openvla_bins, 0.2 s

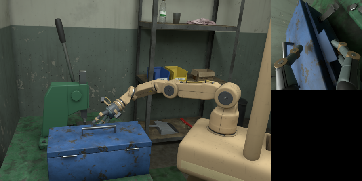R -180 155 1110, -72 62 -30, 4 47 88, 59, tips 0 -37 122, 10 37 123, -10 36 123. Camera 645, 5 -95 -30

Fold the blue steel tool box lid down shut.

129 130 128 128 128 128 136 128 128 128 128 128 128 128 128 128
